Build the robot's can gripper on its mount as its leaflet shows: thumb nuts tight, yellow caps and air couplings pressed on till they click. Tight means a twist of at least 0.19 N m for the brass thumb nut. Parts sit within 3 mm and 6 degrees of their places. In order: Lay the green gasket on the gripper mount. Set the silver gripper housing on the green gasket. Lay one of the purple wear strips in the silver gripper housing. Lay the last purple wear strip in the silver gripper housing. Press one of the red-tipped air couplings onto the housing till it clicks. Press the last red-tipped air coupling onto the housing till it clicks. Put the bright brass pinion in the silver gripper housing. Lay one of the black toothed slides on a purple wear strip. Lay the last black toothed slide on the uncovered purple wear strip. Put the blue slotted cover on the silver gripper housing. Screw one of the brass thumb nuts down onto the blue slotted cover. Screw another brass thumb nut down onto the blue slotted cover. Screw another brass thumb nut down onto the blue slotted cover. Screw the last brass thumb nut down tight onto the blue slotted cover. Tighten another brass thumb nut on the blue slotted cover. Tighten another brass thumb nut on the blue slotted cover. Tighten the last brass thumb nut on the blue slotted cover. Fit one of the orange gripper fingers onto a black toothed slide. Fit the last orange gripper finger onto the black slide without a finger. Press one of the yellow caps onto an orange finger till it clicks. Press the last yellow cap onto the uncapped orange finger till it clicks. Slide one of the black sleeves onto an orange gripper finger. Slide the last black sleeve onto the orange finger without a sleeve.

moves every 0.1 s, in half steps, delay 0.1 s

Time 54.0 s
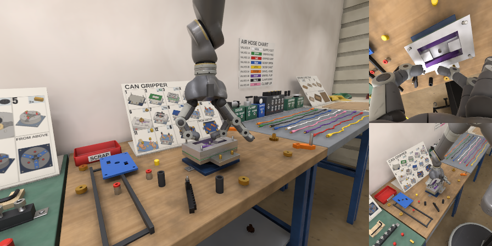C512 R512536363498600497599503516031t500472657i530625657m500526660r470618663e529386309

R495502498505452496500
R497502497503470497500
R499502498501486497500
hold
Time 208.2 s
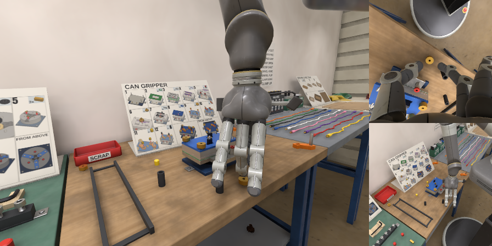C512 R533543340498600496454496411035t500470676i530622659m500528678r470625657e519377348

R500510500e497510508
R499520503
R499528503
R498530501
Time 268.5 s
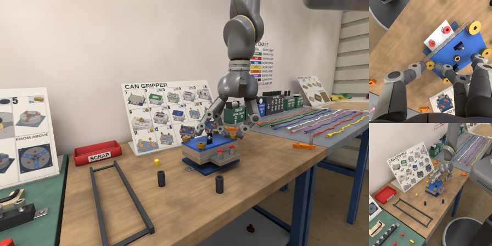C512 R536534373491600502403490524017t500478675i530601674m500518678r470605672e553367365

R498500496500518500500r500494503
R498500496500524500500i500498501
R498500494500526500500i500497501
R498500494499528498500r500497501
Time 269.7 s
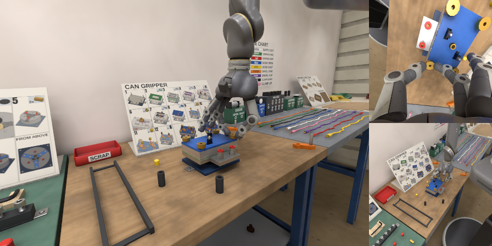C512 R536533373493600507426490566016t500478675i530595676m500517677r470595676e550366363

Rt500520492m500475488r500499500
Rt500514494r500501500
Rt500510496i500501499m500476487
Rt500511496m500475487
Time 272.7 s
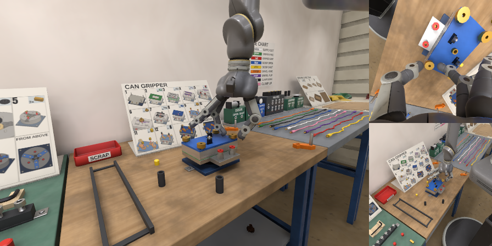C512 R535534373491600505411490544033t500471676i530622659m500527678r470623658e550366364

R500504500500464500500
hold
hold
hold
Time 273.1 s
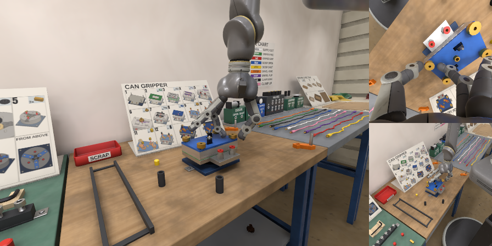C512 R535534373491600503403490523033t500471676i530622659m500527678r470623658e552367365

R500500500500500500500t500504500i500502498m500497500
Rt500505500m500496500
Rt500505500m500496500
Rt500505500i500503497m500496500
Rt500499500m500496500
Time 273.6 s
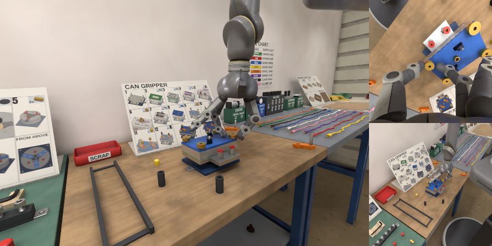C512 R535534373491600503403490523026t500474676i530621660m500524678r470623658e552367365

Rt500499500m500496501
Rm500496501
Rm500495500
R502500499500502500500t500502499m500498499
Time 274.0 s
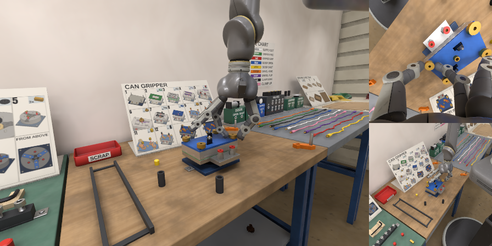C512 R535534373491600503403490523023t500473676i530621660m500519679r470623658e552367365

R502500499500512500500t500510497i500502498m500486494r500499500
R500500500500522500500t500519493i500498501m500474488r500496503
R500500500500526500500t500521492i500494504m500469485r500492506
R500498500500528500500t500522491i500493505m500467483r500493505
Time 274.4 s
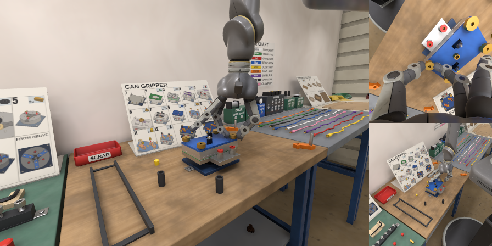C512 R535534373491600504406490534017t500476675i530617664m500516677r470617664e551367365

R502498499500528500500i500496503r500496503
R502498499500528500500i500499501r500499501
R502498499500528500500i500501500r500501499
R502500499500526500500
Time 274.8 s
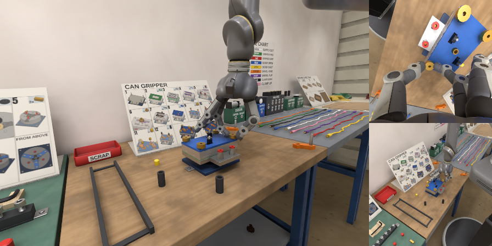C512 R535534373492600506415490552017t500477675i530608670m500517677r470608670e550367364

R502500499500520500500
R502500499500514500500i500497502r500502499
R500500500500498500500
hold
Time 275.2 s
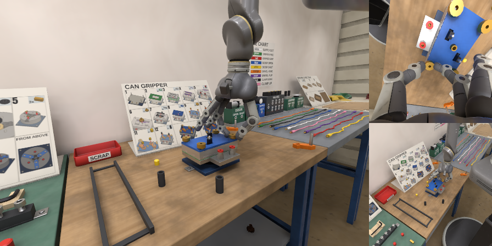C512 R535534373493600507422490562017t500477675i530607671m500517678r470605672e549367364

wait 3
R502498499t500516494i500501500m500475489
Rt500506498m500491497r500501500
R503498501t500499500m500501500
Rt500498500i500499500m500501500
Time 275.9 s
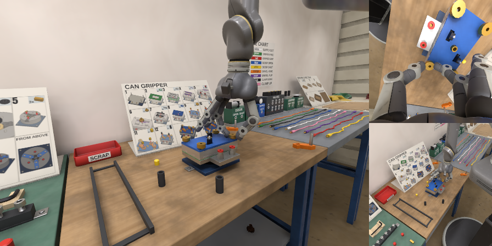C512 R535534373493600506420490559018t500477675i530606672m500517678r470607671e549367364

R500498500t500496500m500502500r500500501
Rt500496500m500503499r500498501
Rt500494500i500511493m500508499r500508494
Rt500497500i500521486r500512491
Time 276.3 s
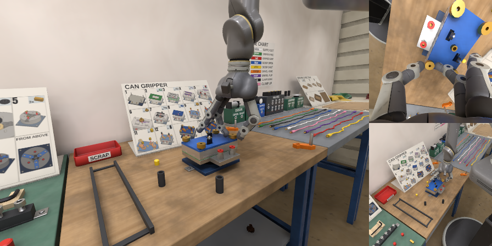C512 R536534373493600506420490560024t500473675i530600675m500521678r470607671e549367363

Rt500499500i500518488m500505500r500514490
R500494500i500508494
R498480501i500506495r500511491
R497468503500510500500i500507494
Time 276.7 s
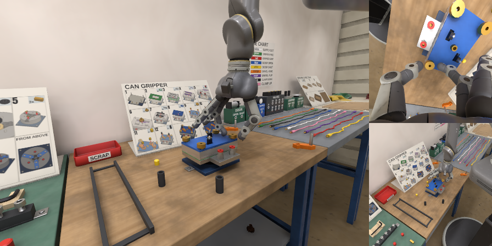C512 R536533373493600506420490560034t500470675i530617663m500527678r470615665e549366363

R497466508497536499500r500505496
R495474513492562497500i500504496r500503497
R492482517492580497500
R491490519495590498500
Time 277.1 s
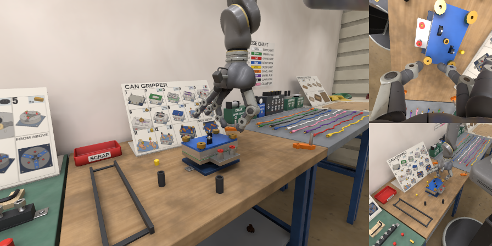C512 R535527374495600505438493578034t500470675i530624658m500527678r470623659e548361356

R489494520495592498500
R489496520495592498500
R488498523497592497500
R490498522498592496500
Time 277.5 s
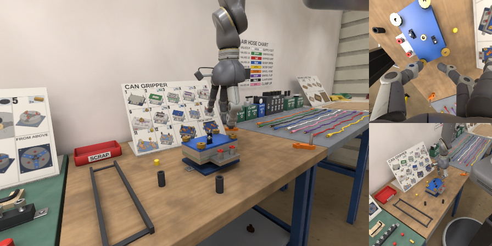C512 R532525378499600503504497600034t500470675i530624657m500527678r470624657e538361350

R491498519500592496500
R489498520500590496500
R489500520500590496500
R489504520502592495500
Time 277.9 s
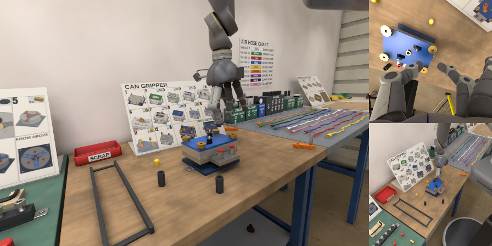C512 R530525383503600500569498573034t500470675i530625657m500527678r470624657e524366342

R487508516503592492500
R486512513503588492500
R485516511504584494500
R489516509505574496500e455548471
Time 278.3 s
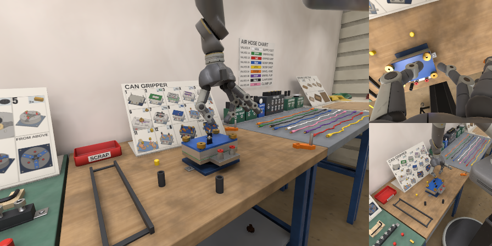C512 R527526387508600498599493511034t500470675i530625657m500527678r470624657e510376333

R492512508503552497500e467540479
R495508504501530497500
R499504503502512499500
hold
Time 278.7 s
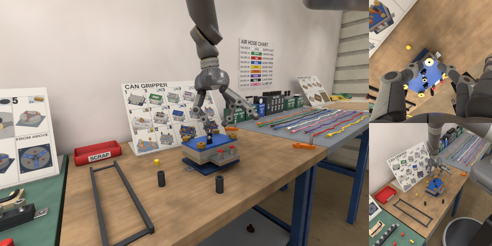C512 R524529389509600496595490469034t500470675i530625657m500527678r470624657e503385329

hold
hold
R500498500500500500500
R500498500
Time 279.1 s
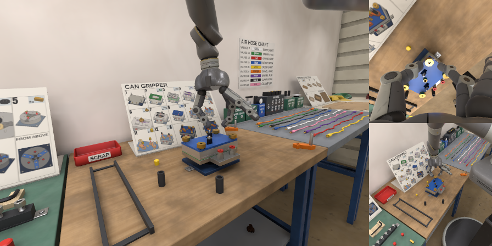C512 R525529389509600497594490468034t500470675i530625657m500527678r470624657e503385329

Re501504493
Re504508489
Re507508486
Re509510485
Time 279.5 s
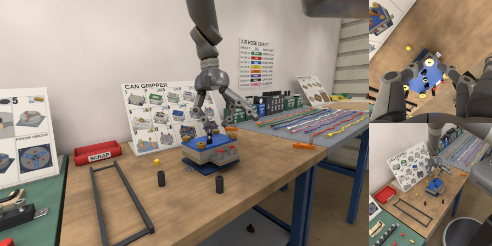C512 R525529389509600497594490468034t500470675i530625657m500527678r470624657e503386328

R500498500e508512483
Re508514483
Re510514483
Re511516484
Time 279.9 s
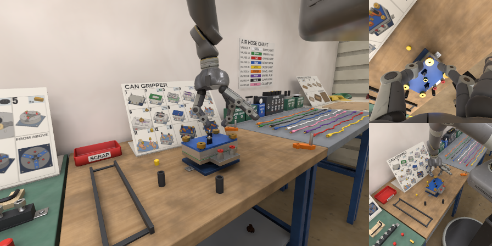C512 R524529389509600497594491468034t500470675i530625657m500527678r470624657e505388324

Re511516484
Re509516485
Re508514488
R500502500e507512491
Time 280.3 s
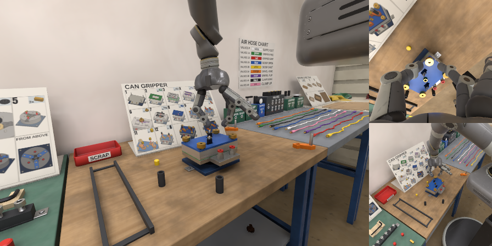C512 R524529389509600497594491468034t500470675i530625657m500527678r470624657e508391320

Re506510493
hold
hold
hold
